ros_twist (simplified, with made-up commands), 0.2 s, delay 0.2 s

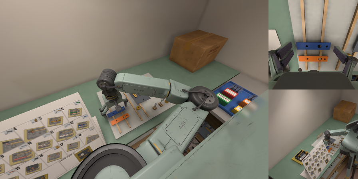R 530 -92 34, 1 0 -100, 2 -100 0, 120. Base. Head -30 48. Camera 224 -40 542, 58 -34 -74, -50 -87 0

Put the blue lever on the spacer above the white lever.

twist: {linear: {x: -0.003, y: -0.004, z: -0.008}, angular: {x: 0.00, y: 0.00, z: 0.00}}
gripper: {position: 0.120}
cmd_vel: {linear: {x: 0.000, y: 0.000}, angular: {z: 0.00}}
head: {pan: 0.00, tilt: 0.00}
